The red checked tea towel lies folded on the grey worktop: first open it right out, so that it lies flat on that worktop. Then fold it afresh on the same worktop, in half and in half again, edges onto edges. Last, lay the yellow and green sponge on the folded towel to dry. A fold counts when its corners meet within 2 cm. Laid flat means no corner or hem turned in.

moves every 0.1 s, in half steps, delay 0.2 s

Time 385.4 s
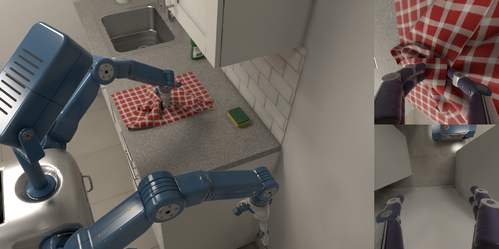C547 R550770397500600500462500592126t500425646i512574647m488574647e475682366 L462785573484586549534551421042t500530646i512471646m488471647e411690503

L491484508
L491480505
L490478503
L490484500
hold
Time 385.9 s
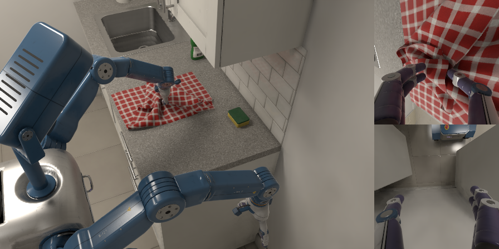C547 R550770397499600500462500592126t500425646i512574647m488574647e475682366 L462782575483586549534551421042t500530646i512471646m488471647e410690504

hold
hold
hold
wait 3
L491504495
L491510492
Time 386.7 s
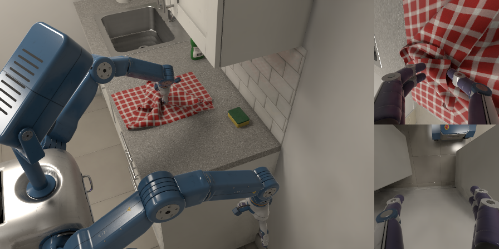C547 R550770397500600500462500592126t500425646i512574647m488574647e475682366 L462781575483586549534552421042t500530646i512471646m488471647e410690504

L489514493
L487516497
L484512503
L482508507
L482502509
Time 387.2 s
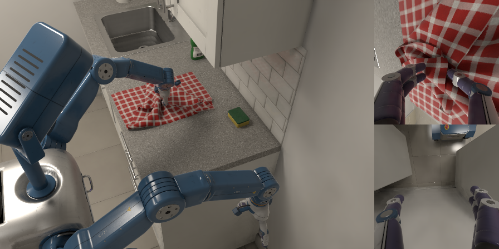C547 R550770397499600500462500592126t500425646i512574647m488574647e475682366 L461785574483586549534552421042t500530646i512471646m488471647e411691504

L483498511
L486496508
hold
hold
hold
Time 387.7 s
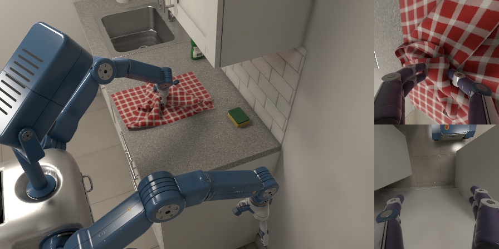C547 R550770397500600500462500592126t500425646i512574647m488574647e475682366 L460785577483586549534551421042t500530646i512471646m488471647e410692505

hold
L490494498496498498500t500494499i500504500m500505500
L490490498489500496500
L489490499485500494500t500494500i500504500m500505500
L486490498484500493500t500495500i500504500m500505500
L487492500481498492500i500504500
L489492499480500491500t500496499m500503499
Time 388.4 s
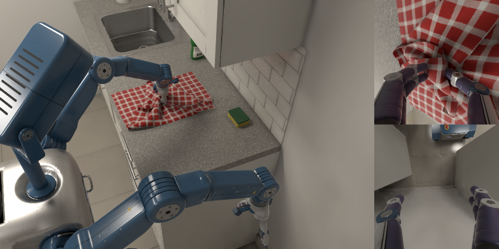C547 R550770397499600500462500592126t500425646i512574647m488574647e475682366 L460784577486590542535544417032t500525645i512475646m488476647e407692507

L489494499480500491500t500490497i500507498m500508498
L486494498481498492500t500487495i500510497m500510497
L486496498486498496500t500491497i500507498m500508498
L487498497493500498500t500498500i500503500m500503500
Lt500502502i500499501
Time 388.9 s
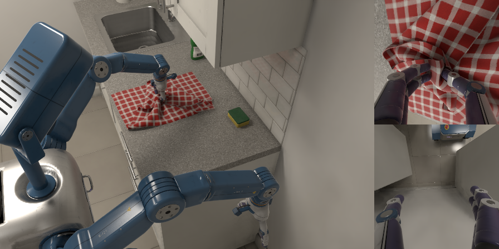C547 R550770397500600500462500592126t500425646i512574647m488574647e475682366 L460784577493596525538526411011t500513642i512484644m488485645e405694510

L487496497500498500500t500503502m500498501
Lt500503502i500498501
Lm500498501
L490496498t500502501
Li500499501
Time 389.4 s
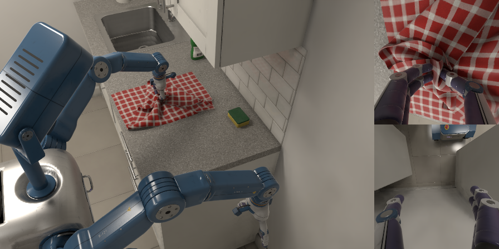C547 R550770397500600500462500592126t500425646i512574647m488574647e475682366 L460784577494597523538524411013t500515644i512484645m488485645e404695510

hold
Lt500501501
hold
hold
hold
Lt500497499i500502500m500502500
